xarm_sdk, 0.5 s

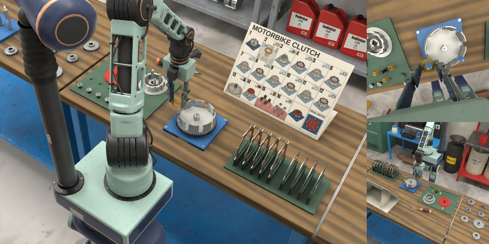R 438 112 1007, 0 0 -100, 1 -100 0, 43. Base. Camera -551 -518 2113, 59 36 -72, 56 -83 5
arm.set_servo_cartesian([437.8, 111.7, 1006.5, -179.8, 0.0, 0.7])
arm.set_gripper_position(262)
base.move(0.0, 0.0, 0.0)

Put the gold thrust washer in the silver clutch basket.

arm.set_servo_cartesian([467.7, 41.1, 994.4, -180.1, -0.1, 0.7])
arm.set_gripper_position(203)
base.move(-0.1, 0.0, 0.0)
